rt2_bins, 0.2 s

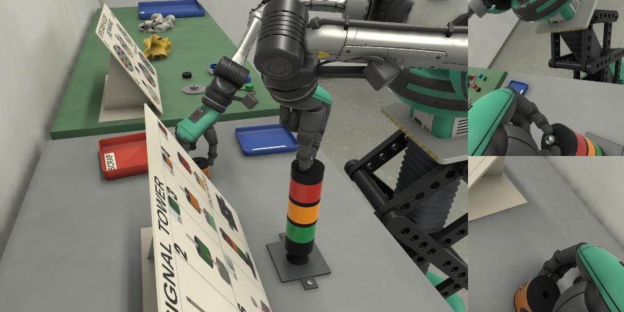R 588 16 36, 0 0 -100, 91 40 0, 45, tips 15 15 124, 24 76 126, 6 75 126, -10 40 66, -21 39 60. L 434 299 217, 1 0 -100, 58 81 1, 7, tips 15 -31 124, 16 -62 125, 6 -45 63, -10 -43 56, -22 -42 51. Base. Camera 614 761 518, -13 -84 -53, -99 15 -1

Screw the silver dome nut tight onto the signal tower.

0 128 128 128 128 128 128 177 129 137 127 128 125 127 128 125 127 128 128 126 128 128 126 127 128 128 128 128 212 225 128 128 128 127 129 128 128 128 130 128 128 130 127 128 130 128 128 128
